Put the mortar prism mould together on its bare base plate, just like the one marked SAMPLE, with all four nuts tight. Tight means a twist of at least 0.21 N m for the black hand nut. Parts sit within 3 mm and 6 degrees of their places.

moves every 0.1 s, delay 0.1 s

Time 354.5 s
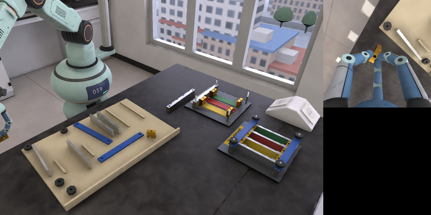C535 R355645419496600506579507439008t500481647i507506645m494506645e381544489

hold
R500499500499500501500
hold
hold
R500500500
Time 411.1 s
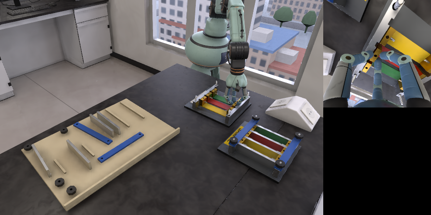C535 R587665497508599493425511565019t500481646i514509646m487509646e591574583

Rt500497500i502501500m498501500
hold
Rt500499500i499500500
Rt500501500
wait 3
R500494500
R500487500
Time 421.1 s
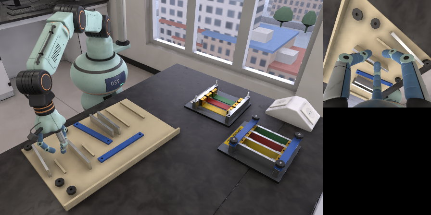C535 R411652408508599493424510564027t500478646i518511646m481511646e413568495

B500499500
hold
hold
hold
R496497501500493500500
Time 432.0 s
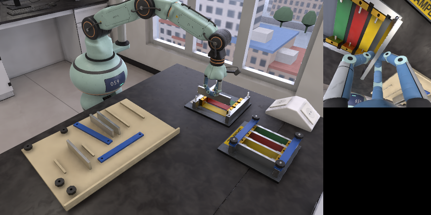C535 R560650490501600503433503426004t500485646i507505644m497505645e488566535

R501516501
R499508500
hold
hold
hold
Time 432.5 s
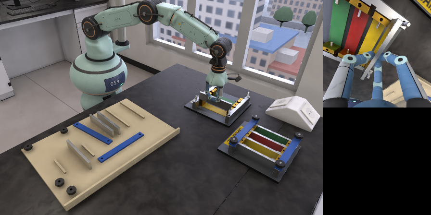C535 R562658491502600503433503426004t500485646i507505644m496505645e490570534

hold
hold
R499499500
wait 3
R500500501
R499502501501501500500
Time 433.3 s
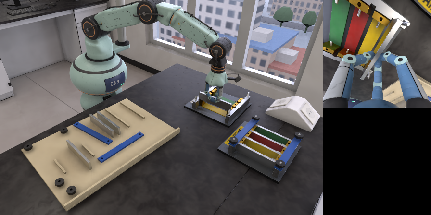C535 R561658491502600503433503426004t500485646i507505644m496505645e490570534

R499502501
R500501500
R500500500
R500501500
R499501500
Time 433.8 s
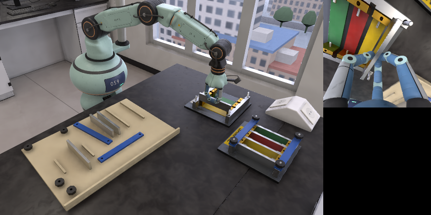C535 R561660491502600503432504426004t500485646i507505644m496505645e491571534

R499501500
R500500500
hold
hold
hold
R500501501
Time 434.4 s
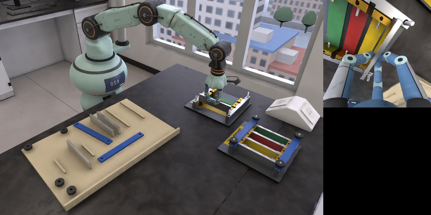C535 R561661491502600503432504426004t500485646i507505644m496505645e491571534

R500505501
R500508500
R500509500
R500509500
R500509500
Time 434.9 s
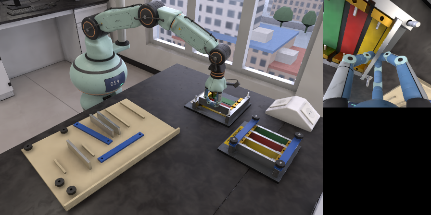C535 R561665491502600503432504426004t500485646i507505644m497505645e491573534

R500507500
R499506501
R499504501
R500502500
R500500500
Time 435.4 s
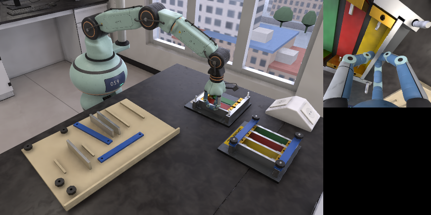C535 R561669491502600503432504426004t500485646i507505644m496505645e492576533

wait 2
R500501500t500512494i488492492m513491490
Rt500501500i499500500m501500500
Rt500498500i502501500m498501500
Rt500496500i503502500m497502500
Rt500493499i506503500m489505500
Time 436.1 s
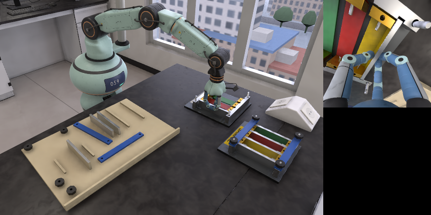C535 R561669491502600503432504426008t500483647i508506645m495507646e492576533

Rt500493500i507503501m487505500
Rt500498500i507503501m489503500
Rt500502501i505502502m494501501
Ri503501501m498500501
Rt500501500
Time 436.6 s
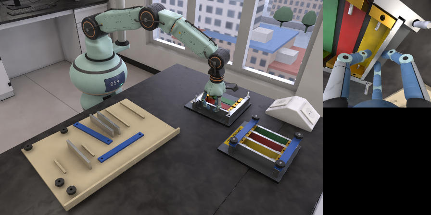C535 R561670491502600503432504426026t500478647i516510646m482511646e492576533

hold
hold
R500490500
R499479500
R497467499
R493462496
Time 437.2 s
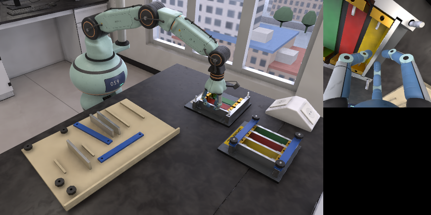C535 R561665491502600503432504426026t500479647i518511646m482511647e491573534

R476470488
R459485480
R451494475500501501500
R451498475
R451500475
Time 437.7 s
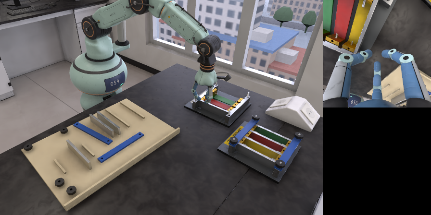C535 R545653484502600503432504427026t500479647i518511646m482511647e481557531

R450500475499500501500
R451500475499501501500
R451500475
R451500475
R450500475500501501500
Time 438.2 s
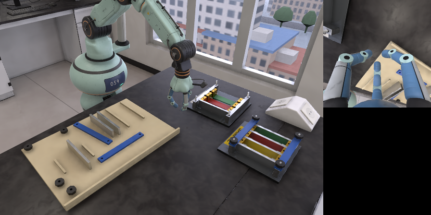C535 R518653470502600503431503428026t500479647i518511646m482511647e468548525

R450499475
R451500475
R451500475499501501500
R451500475
R451500475
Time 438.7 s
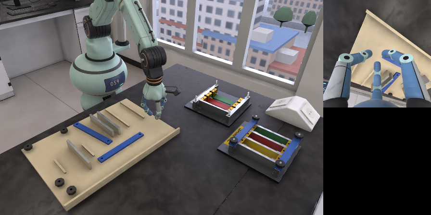C535 R491653457501600502430503429026t500479647i518511646m482511647e454544519

R450500475
R451500476499501501500
R451500475
R451500475
R450500475500501501500
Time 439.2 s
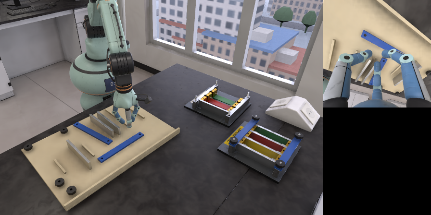C535 R464653443501600501429502429026t500479647i518511646m482511647e442545512

R451500475
R452501476
R451503475499501501500
R452508476
R456514478
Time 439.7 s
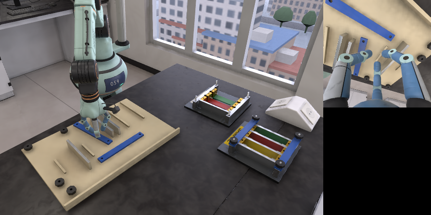C535 R437653429500600502428501430026t500479647i518511646m482511647e429550505

R462519481
R475520487
R487519493499501500500
R495511498
hold
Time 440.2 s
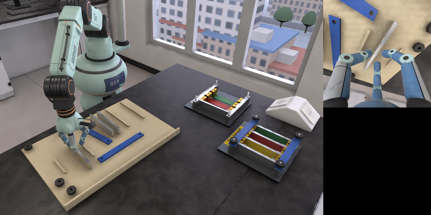C535 R419663421500600501428501431026t500479647i518511646m482511647e420561497

hold
R501500500
hold
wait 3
R501500499
hold
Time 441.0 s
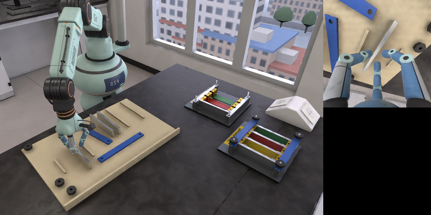C535 R419663421500600501428501431026t500479647i518511646m482511647e420562497

R500501500
hold
R500502500
R500506500
R500510500
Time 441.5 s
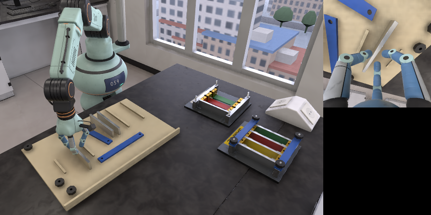C535 R419664420500600501428501431026t500479647i518511646m482511647e420562497

R500511500
R500510500
R500508500
R500506500
R500504500
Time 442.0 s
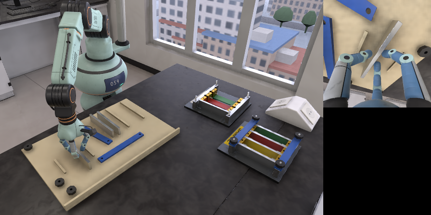C535 R419669420500600501428501431026t500479647i518511646m482511647e420565496

R500503500
hold
hold
Rt500505500i496498500m504497500
hold
Rt500505500i496497500m505497500
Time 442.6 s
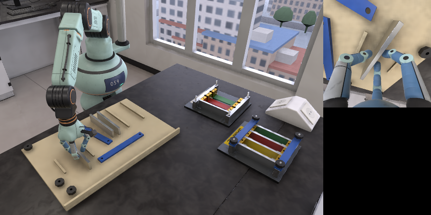C535 R419670420500600501428501431025t500480647i517510646m482510647e420566496

Rt500505500i496497500m505497500
Rt500505500i496497500m505497500
Rt500500499i500499500m505497500
Rt500499499i501500499m506496499
Rm506495498
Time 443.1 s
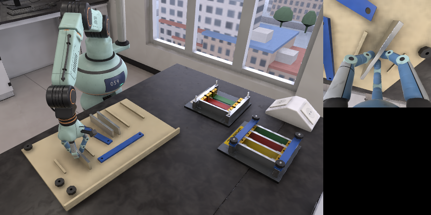C535 R419670420500600501428501431014t500485647i513508647m488508648e420566496

Ri501500500m506495499
Rt500502499i499499499m503497498
Rt500510495i488493494m512492491
Rt500519490i478488486m522486482
Rt500524486i475485481m526483477
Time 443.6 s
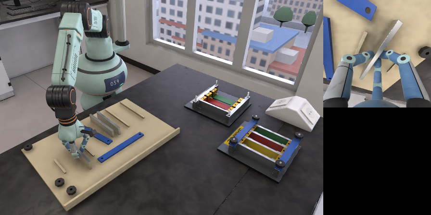C535 R419670420500600501428501431009t500483646i511507645m494506646e420566496

R500499500t500523487i478487483m523483480
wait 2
Rm523483479
hold
R500498500
hold
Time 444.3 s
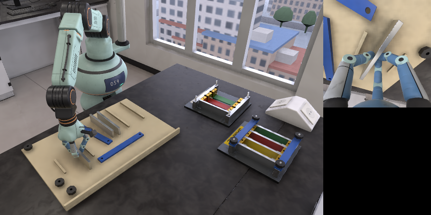C535 R419671420500600501427501431004t500485646i507505643m497505645e420566496

hold
R499496501
R499495501
R500493500
R500492500
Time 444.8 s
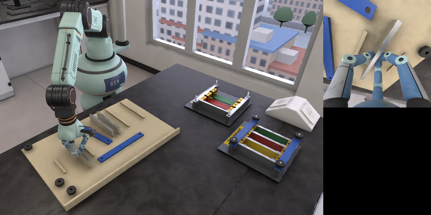C535 R419670421500600501428501431004t500485646i507505643m497505645e420565496

R500490500
R500488501
R500488501
R500489500
R500493500
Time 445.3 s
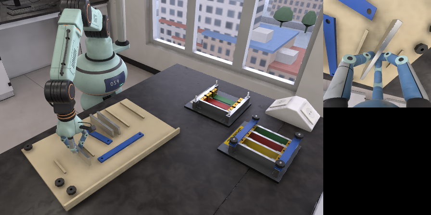C535 R419665421500600500428500431004t500485646i507505643m497505645e420562497

hold
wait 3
R500499500
hold
R500499501
hold
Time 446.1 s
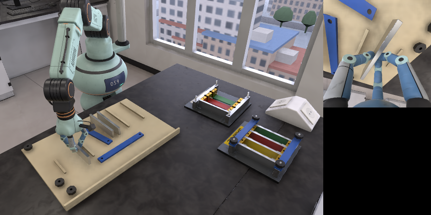C535 R419664421500600501428501431004t500485646i507505643m497505645e420562497

hold
hold
R500491500
R501483500
R505475503
R511471506
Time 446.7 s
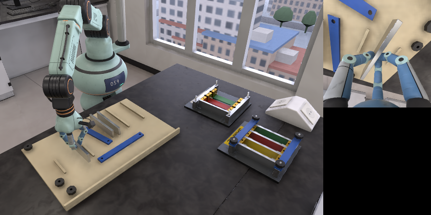C535 R419660421500600501427500431004t500485646i507505643m497505645e420560498

R521472512500499500500
R531477518
R538483521
R541488522
R542493523501499500500
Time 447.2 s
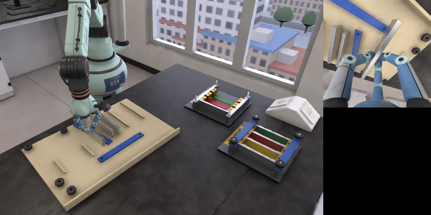C535 R435648429500600500428500430004t500485646i507505643m497505645e426549506

R541496523
R541497522
R541498522
R542499523501499499500
R542498523
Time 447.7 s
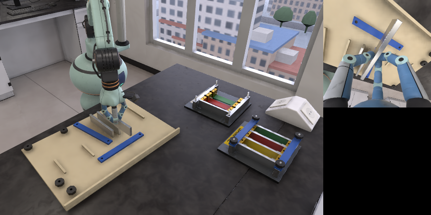C535 R458647441500600501429500430004t500485646i507505643m497505645e438542513

R542498523
R541498523
R541498523
R541498522500499499500
R541499522
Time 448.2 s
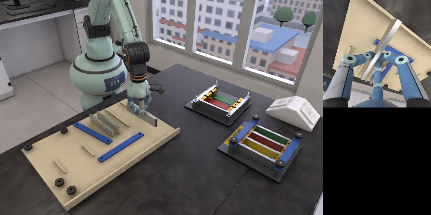C535 R481647454500600501430501429004t500485646i507505643m497505645e448540519

R542499523
R542499523
R541498523501499499500
R542498523
R542498523
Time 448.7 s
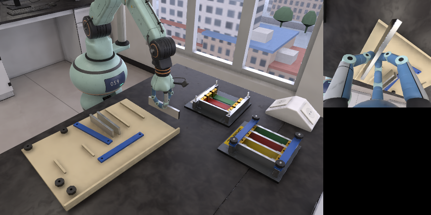C535 R504647466500600501431501428004t500485646i507505643m497505645e458541525

R541499523
R542499523501499499500
R542498522
R541498522
R541499523
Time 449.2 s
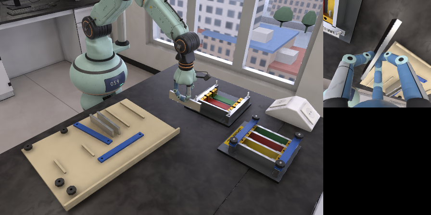C535 R527647478501600502431502427004t500485646i507505643m497505645e470545530

R542499523
R541498522500499499500
R542498523
R541499523
R541499522
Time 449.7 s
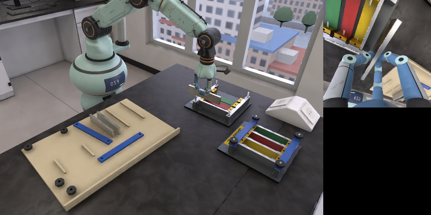C535 R550647491501600502432502427004t500485646i507505643m497505645e481553535

R541501522501499499500
R539505521
R527513515
R516520509
R506520503
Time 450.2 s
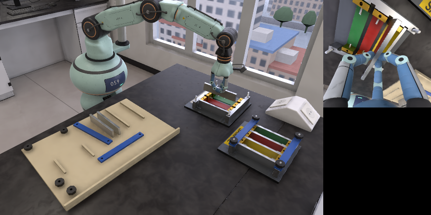C535 R569652501501600503433503426004t500485646i507505643m497505645e493569540

R501516500
R499508500
hold
hold
hold
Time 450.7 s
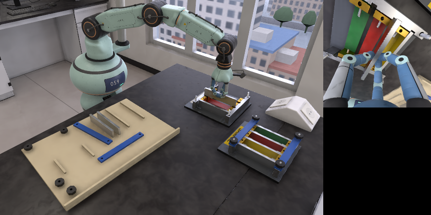C535 R570658501501600503433503426004t500485646i507505643m497505645e495574539

R500498498500501500500
R500499497500502499500
R500500498
R500500500
R500501501
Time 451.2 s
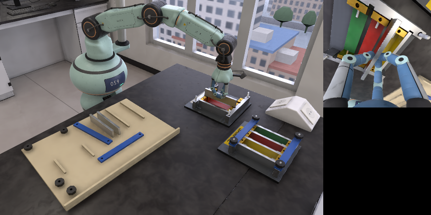C535 R570659500502600503431504427004t500485646i507505643m497505645e495574539

R500501501
R499501500
R499501500
R500501500
hold
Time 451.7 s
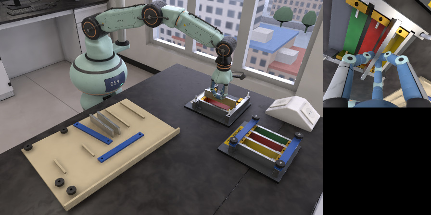C535 R570660501502600503431504427004t500485646i507505643m497505645e495575539

hold
hold
R499502500501500500500
R500505500
R500508500
R500508500
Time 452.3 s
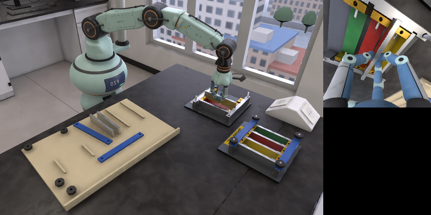C535 R570663501502600504431504427004t500485646i507505643m497505645e495576539

R500509500
R500509500
R499508500
R499506500
R500504500
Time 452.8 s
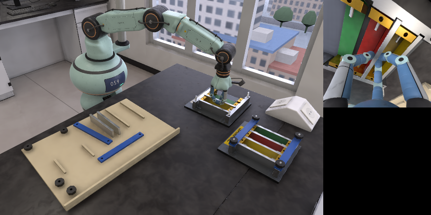C535 R570668501502600504431504427004t500485646i507505643m497505645e496579538

R500502500
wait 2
R500501500t500511495i489493493m512491491
Rt500501500i499500500m501500500
Rt500498500i502501500m498501500
Rt500496500i503502500m497502500
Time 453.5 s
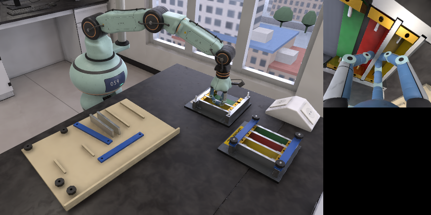C535 R570669501502600504431504427006t500484646i508506644m496506645e496581538

Rt500494499i505502500m490504500
Rt500494500i506503502m487504501
Rt500498500i506503502
Rt500501501i505502502
hold
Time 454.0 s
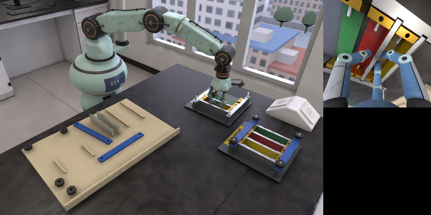C535 R570670501502600504431504427023t500477646i514509645m484510646e496581538

hold
hold
R500491500
R500481500i501500500m500499500
R500471500
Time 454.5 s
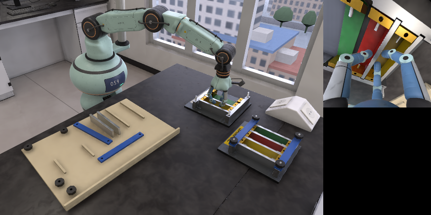C535 R570667500502600504431504427026t500479647i517510646m482511646e496580538

R499467500
R500470500
R500478500
R500489500
R500497500
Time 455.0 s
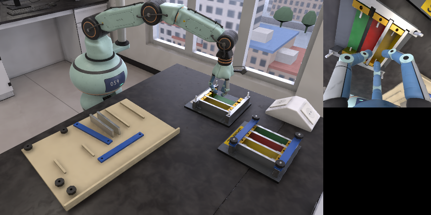C535 R570652501503600504431504427026t500479647i518510646m482510646e494572539

hold
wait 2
B500503500
B500508500
B499513500
B499518500
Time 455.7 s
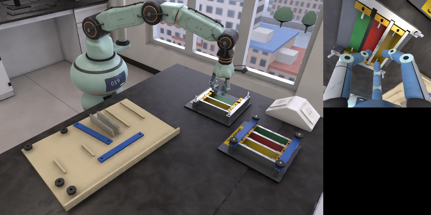C535 R571652502502600504431505427026t500479647i518510646m482510646e495572540

B499523500
B499527499
B499530499
B499533500
B498535500
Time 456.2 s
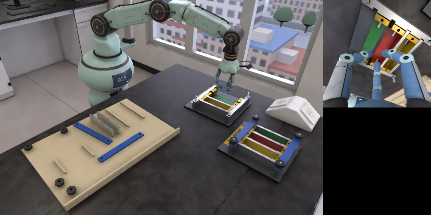C535 R580652513502600504431504428026t500479647i518510646m482510646e503572550

B498536500
B499536500
B499535500
B499533499
B499531499
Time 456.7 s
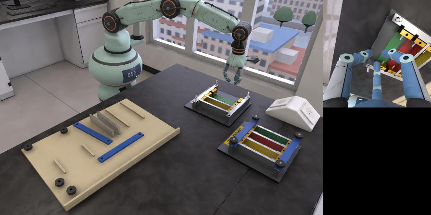C535 R593652528502600504431504428026t500479647i518510646m482510646e516572565

B499528500
B498525500
B499520500
B499515500
B500510500
